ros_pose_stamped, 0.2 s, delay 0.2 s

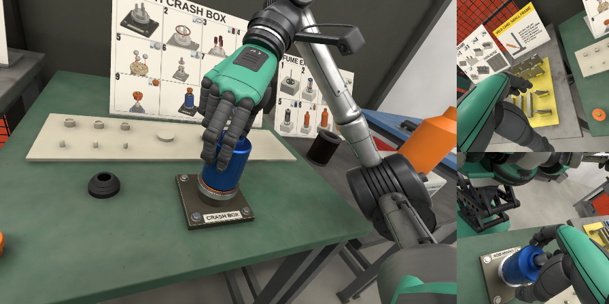R 435 -271 110, -1 -1 -100, -43 90 0, 74, tips 15 2 124, 24 91 125, 6 91 125, -10 41 66, -21 39 60. L 469 83 285, 0 0 -100, -100 0 0, 96, tips 15 12 123, 21 -106 124, 4 -106 125, -13 -107 122, -28 -104 102. Base. Head -42 14. Camera 255 -62 266, 56 -65 -51, -61 -74 27
right_pose: {position: {x: 0.4353, y: -0.2714, z: 0.1098}, orientation: {x: 0.221, y: -0.975, z: 0.002, w: 0.005}}
right_gripper: {position: 0.0740}
right_thumb: {thumb_x: 0.0148, thumb_y: 0.0019, thumb_z: 0.1243}
right_index: {index_x: 0.0241, index_y: 0.0909, index_z: 0.1255}
right_middle: {middle_x: 0.0064, middle_y: 0.0910, middle_z: 0.1254}
right_ring: {ring_x: -0.0102, ring_y: 0.0405, ring_z: 0.0660}
right_little: {little_x: -0.0214, little_y: 0.0389, little_z: 0.0596}
left_pose: {position: {x: 0.4689, y: 0.0834, z: 0.2851}, orientation: {x: 0.707, y: -0.707, z: 0.000, w: 0.000}}
left_gripper: {position: 0.0960}
left_thumb: {thumb_x: 0.0150, thumb_y: 0.0120, thumb_z: 0.1231}
left_index: {index_x: 0.0211, index_y: -0.1057, index_z: 0.1242}
left_middle: {middle_x: 0.0040, middle_y: -0.1062, middle_z: 0.1253}
left_ring: {ring_x: -0.0126, ring_y: -0.1069, ring_z: 0.1215}
left_little: {little_x: -0.0282, little_y: -0.1044, little_z: 0.1022}
base: {forward: 0.0000, left: 0.0000, turn_left: 0.000}
head: {pan: -0.732, tilt: 0.243}

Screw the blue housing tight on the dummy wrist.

right_pose: {position: {x: 0.4354, y: -0.2714, z: 0.1097}, orientation: {x: 0.220, y: -0.975, z: 0.003, w: 0.006}}
right_gripper: {position: 0.0618}
right_thumb: {thumb_x: 0.0149, thumb_y: 0.0090, thumb_z: 0.1243}
right_index: {index_x: 0.0241, index_y: 0.0840, index_z: 0.1255}
right_middle: {middle_x: 0.0064, middle_y: 0.0837, middle_z: 0.1255}
right_ring: {ring_x: -0.0104, ring_y: 0.0407, ring_z: 0.0652}
right_little: {little_x: -0.0213, little_y: 0.0390, little_z: 0.0598}
left_pose: {position: {x: 0.4690, y: 0.0834, z: 0.2850}, orientation: {x: 0.707, y: -0.707, z: 0.000, w: 0.000}}
base: {forward: 0.0003, left: 0.0000, turn_left: 0.000}
